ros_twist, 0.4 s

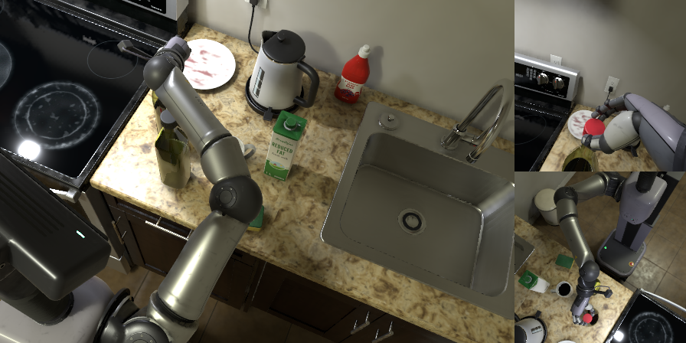R 633 104 1235, 25 53 -81, 96 -26 13, 30, tips 13 15 105, 20 55 106, 5 59 106, -8 34 56. Camera -13 -303 2091, 47 10 -88, 38 -92 9

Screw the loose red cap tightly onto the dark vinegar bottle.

twist: {linear: {x: -0.001, y: 0.000, z: -0.003}, angular: {x: 0.00, y: 0.00, z: 0.00}}
gripper: {position: 0.009}
thumb: {thumb_x: 0.005, thumb_y: 0.067, thumb_z: -0.017}
index: {index_x: -0.004, index_y: -0.023, index_z: -0.012}
middle: {middle_x: 0.000, middle_y: -0.034, middle_z: -0.009}
ring: {ring_x: 0.001, ring_y: 0.000, ring_z: -0.008}
